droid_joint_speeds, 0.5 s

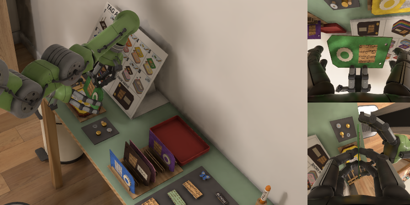R joints -24 36 37 20 132 150 -26, 508 55 193, -40 6 -91, -90 13 41, 0, tips 19 -6 146, 18 6 146, -18 6 146, -18 -7 146. L joints -33 -26 5 114 -35 -40 -30, 483 58 152, 92 -12 -37, 13 99 0, 126, tips 18 89 137, 18 -89 137, -18 -89 137, -18 89 137. Torso joints 789. Base. Camera -11 -1001 1239, 43 58 -70, 84 -53 8

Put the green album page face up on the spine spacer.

[0.00, 0.00, 0.00, 0.00, 0.00, 0.00, 0.00, 1.00, 0.000, 0.000, 0.000, 0.000, 0.000, 0.000, 0.000, 0.000, 0.000, 0.000, 0.000, 0.000, 0.06, 0.08, 0.01, -0.09, 0.04, 0.05, -0.08, 0.00, 0.000, 0.000, 0.000, 0.000, 0.000, 0.000, 0.000, 0.000, 0.000, 0.000, 0.000, 0.000, 0.000, 0.000, 0.000, 0.000]
